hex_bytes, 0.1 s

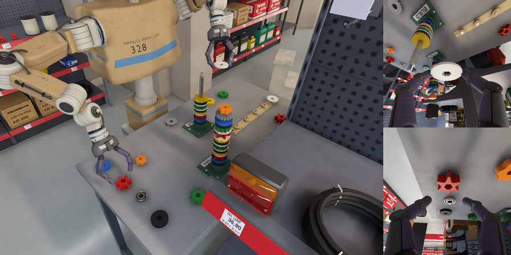R -248 688 556, 36 87 -34, 68 0 73, 60, tips 0 -39 146, 0 38 147. L 125 444 928, 12 87 -48, 96 1 26, 54, tips 0 35 146, 0 -36 147. Base. Camera 754, 0 65 76, 100 -1 0

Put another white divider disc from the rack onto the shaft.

80080080080080080085A8008008008008008007D473F7F87FA8077F8B0A800800800800800800800800800
